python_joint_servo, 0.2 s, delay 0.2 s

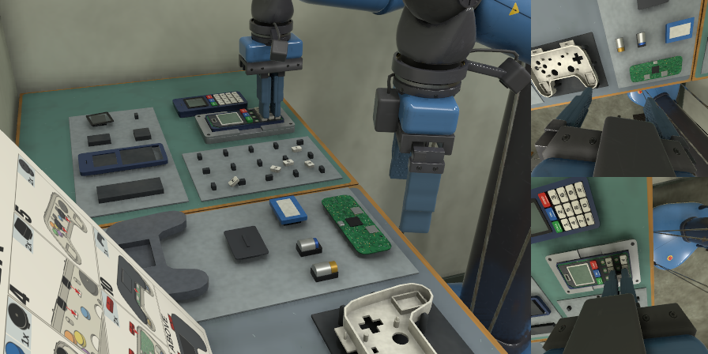R joints 12 -12 114 0 -102 100, 356 -274 33, 0 0 -100, -93 38 0, 9. L joints -14 13 100 0 -113 -31, 494 116 110, 0 0 -100, -71 -71 0, 94. Torso joints 777. Camera 959 420 448, -56 -65 -51, -76 65 1
right.servo_j([0.210, -0.202, 1.987, 0.001, -1.784, 1.751])
right.gripper.move(0.009)
left.servo_j([-0.236, 0.234, 1.738, 0.000, -1.976, -0.549])
left.gripper.move(0.094)
torso.move(0.777)

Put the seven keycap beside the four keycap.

right.gripper.move(0.016)
